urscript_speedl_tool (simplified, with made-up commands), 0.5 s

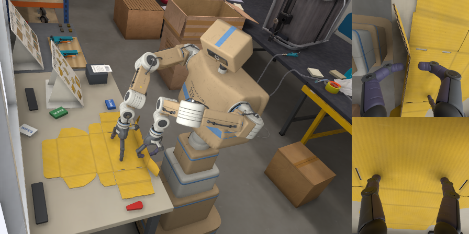R -56 1127 1080, -10 99 -4, 42 1 -91, 126, tips 0 -76 146, 0 77 146. L 91 1093 1014, -13 99 -8, -84 -15 -51, 28, tips 0 23 129, 0 -21 129. Base. Camera 1942, 13 62 77, 98 -21 0

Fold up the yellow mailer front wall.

right: speedl(in_tool([-0.012, -0.048, -0.033, 0.02, 0.04, 0.13]), a=5)
right: rq_move(27)
right: set_thumb([0.000, 0.002, 0.000])
right: set_index([0.000, -0.005, 0.000])
left: speedl(in_tool([0.076, -0.066, -0.067, 0.19, -0.03, 0.34]), a=5)
left: rq_move(223)
left: set_thumb([0.000, -0.020, 0.001])
left: set_index([0.000, 0.021, 0.000])
set_base([0.000, 0.000, 0.000])
